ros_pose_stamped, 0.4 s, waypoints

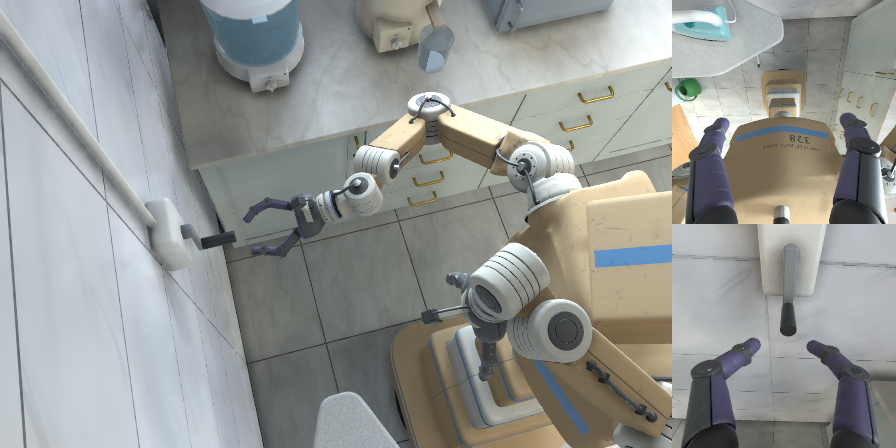R 573 -344 1123, 96 0 -28, 0 -100 0, 54, tips 0 -36 146, 0 35 147. L 283 -20 1378, 0 0 -100, 0 -100 0, 126, tips 0 75 146, 0 -74 147. Camera 524 120 2287, -9 -35 -93, -97 25 0
right_pose: {position: {x: 0.5726, y: -0.3441, z: 1.1226}, orientation: {x: -0.799, y: 0.000, z: -0.601, w: 0.001}}
right_gripper: {position: 0.0542}
right_thumb: {thumb_x: 0.0000, thumb_y: -0.0359, thumb_z: 0.1460}
right_index: {index_x: 0.0000, index_y: 0.0349, index_z: 0.1466}
left_pose: {position: {x: 0.2831, y: -0.0200, z: 1.3780}, orientation: {x: -1.000, y: 0.000, z: 0.001, w: 0.001}}
left_gripper: {position: 0.1261}
left_thumb: {thumb_x: 0.0000, thumb_y: 0.0746, thumb_z: 0.1460}
left_index: {index_x: 0.0000, index_y: -0.0740, index_z: 0.1466}

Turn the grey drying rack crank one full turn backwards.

right_pose: {position: {x: 0.6144, y: -0.3519, z: 1.1209}, orientation: {x: -0.798, y: 0.000, z: -0.603, w: 0.001}}
right_gripper: {position: 0.0388}
right_thumb: {thumb_x: 0.0000, thumb_y: -0.0276, thumb_z: 0.1460}
right_index: {index_x: 0.0000, index_y: 0.0267, index_z: 0.1467}
left_pose: {position: {x: 0.2835, y: -0.0201, z: 1.3778}, orientation: {x: -1.000, y: 0.000, z: 0.001, w: 0.002}}
